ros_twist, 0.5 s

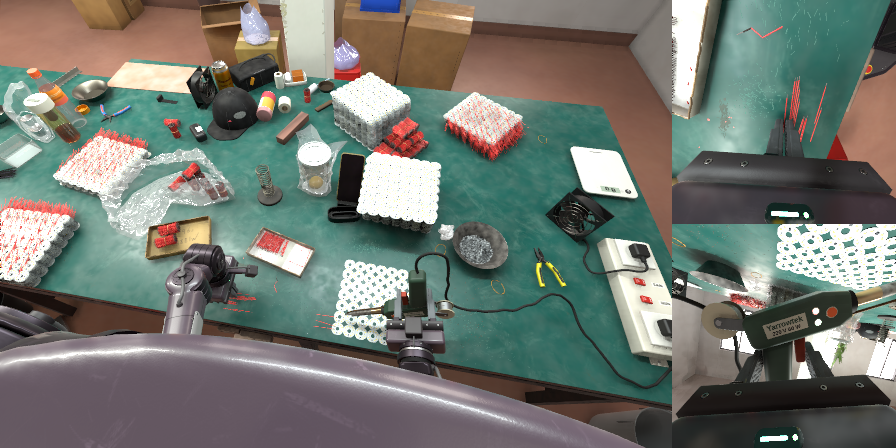R 374 -112 907, 97 4 -23, -11 95 -29, 54. L 336 351 762, 0 0 -100, -99 -13 0, 3. Base. Head 12 58. Camera 120 13 1566, 52 11 -85, 21 -98 0

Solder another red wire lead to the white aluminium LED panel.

right_twist: {linear: {x: 0.002, y: 0.011, z: -0.010}, angular: {x: -0.01, y: -0.01, z: 0.02}}
right_gripper: {position: 0.045}
left_twist: {linear: {x: 0.001, y: -0.015, z: 0.023}, angular: {x: 0.00, y: 0.01, z: 0.00}}
left_gripper: {position: 0.000}
cmd_vel: {linear: {x: 0.000, y: 0.000}, angular: {z: 0.000}}
head: {pan: 0.00, tilt: 0.00}
